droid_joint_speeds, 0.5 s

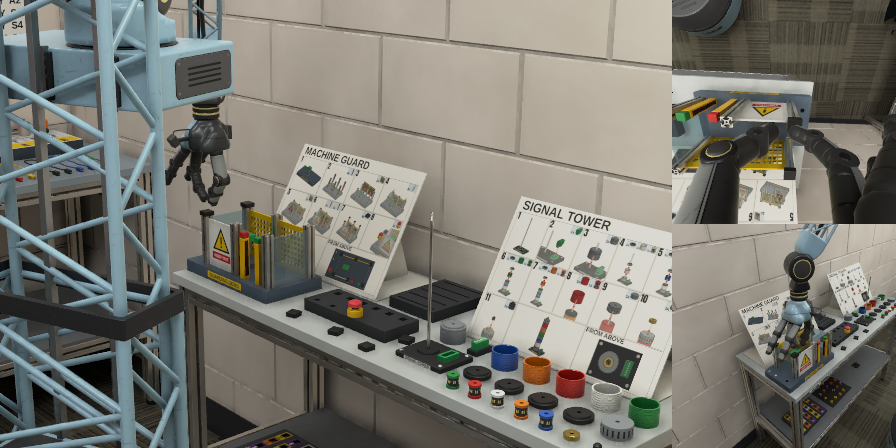R joints -21 72 9 76 -16 31 -32, 755 347 199, 2 2 -100, 36 93 3, 12, tips 0 -19 175, 30 123 158, 0 16 177, -30 124 157. Torso joints 850. Camera -1179 -1018 802, 85 45 -28, 47 -88 0

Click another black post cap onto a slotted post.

[0.19, -0.24, -0.04, 0.61, -0.12, -0.35, -0.15, 0.92, 0.000, 0.001, -0.001, 0.000, -0.001, 0.002, 0.000, -0.002, 0.000, 0.000, -0.001, 0.001, 0.000]
